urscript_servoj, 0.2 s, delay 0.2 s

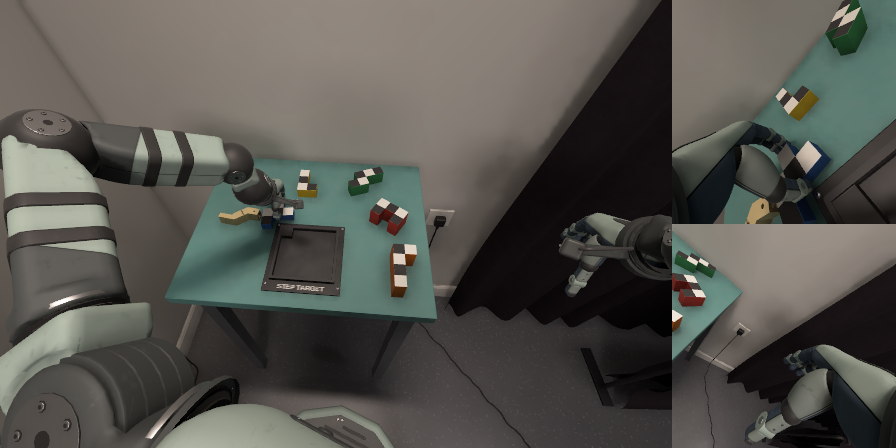R joints 152 39 46 127 57 0 -10, 467 -191 1079, 0 0 -100, 100 0 0, 81, tips 13 -10 103, 18 89 104, 3 90 105, -11 90 102. L joints 118 56 36 106 43 27 -24, 520 365 875, 0 0 -100, -92 -39 0, 47, tips 15 -9 105, 18 -69 107, 3 -69 107, -8 -34 56. Torso joints 738. Base. Head 24 53. Camera 123 31 1463, 55 25 -80, 40 -91 0
servoj([2.6564, 0.6748, 0.7986, 2.2119, 0.9862, -0.0021, -0.1668]) # right
rq_move(0) # right
set_thumb([0.013, -0.010, 0.103]) # right
set_index([0.018, 0.089, 0.104]) # right
set_middle([0.003, 0.090, 0.105]) # right
set_ring([-0.011, 0.090, 0.102]) # right
servoj([2.0677, 0.9708, 0.6343, 1.8503, 0.7491, 0.4700, -0.4271]) # left
rq_move(107) # left
set_thumb([0.015, -0.009, 0.105]) # left
set_index([0.018, -0.069, 0.107]) # left
set_middle([0.003, -0.069, 0.107]) # left
set_ring([-0.008, -0.034, 0.056]) # left
set_torso([0.738])
set_base([0.000, 0.000, 0.0000])
set_head([0.4169, 0.9182])

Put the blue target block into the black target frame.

servoj([2.6577, 0.6751, 0.7991, 2.2113, 0.9869, -0.0038, -0.1673]) # right
servoj([2.1773, 0.9896, 0.6654, 2.1077, 0.9295, 0.5494, -0.2537]) # left
rq_move(155) # left
set_thumb([0.015, -0.022, 0.103]) # left
set_index([0.018, -0.061, 0.107]) # left
set_middle([0.003, -0.064, 0.107]) # left
set_base([0.000, 0.000, 0.0002])
